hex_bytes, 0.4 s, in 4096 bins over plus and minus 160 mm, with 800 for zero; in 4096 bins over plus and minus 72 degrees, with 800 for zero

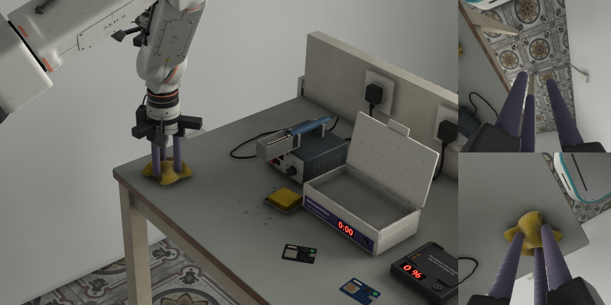R -128 895 1356, 0 100 0, -67 0 -74, 36. L -161 807 1604, 0 100 0, -56 0 83, 40. Camera 919, 0 54 84, 100 -1 0

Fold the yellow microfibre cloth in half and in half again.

7FF80180680080080083C800800800800800800A89
